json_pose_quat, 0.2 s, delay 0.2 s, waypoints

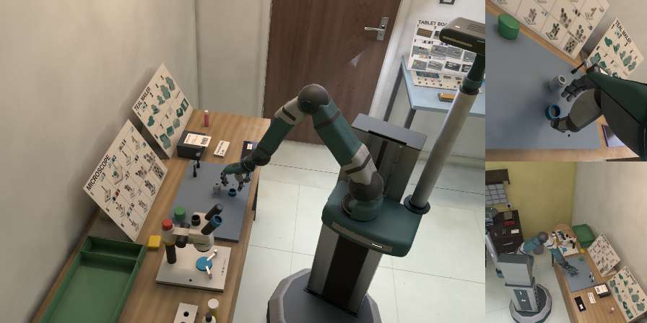R 61 -513 70, 0 0 -100, -3 -100 0, 50, tips 15 14 124, 24 79 125, 6 80 125. Base. Camera 1155 125 1321, -66 -36 -66, -51 86 4
{"arm": {"position": [0.061, -0.513, 0.070], "rotation": [0.000, -1.000, 0.015, -0.001], "gripper": 0.050, "thumb": [0.015, 0.014, 0.124], "index": [0.024, 0.079, 0.125], "middle": [0.006, 0.080, 0.125]}, "base": [0.000, 0.000, 0.000]}

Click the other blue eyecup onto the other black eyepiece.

{"arm": {"position": [0.061, -0.513, 0.066], "rotation": [0.000, -1.000, 0.015, -0.002], "middle": [0.007, 0.079, 0.125]}}
